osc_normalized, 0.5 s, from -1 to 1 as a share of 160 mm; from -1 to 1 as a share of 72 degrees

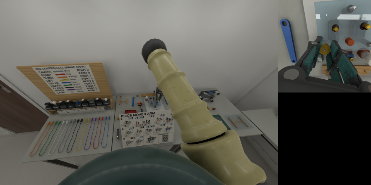R 807 -285 69, 1 1 -100, 26 97 2, 21. Base. Head -5 45. Camera 131 -8 854, 70 -6 -71, -9 -100 0

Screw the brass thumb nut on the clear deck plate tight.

[-0.002, 0.003, -0.006, 0.000, 0.000, -0.005, 0.39, 0.000, 0.000, 0.000, 0.000, 0.000]
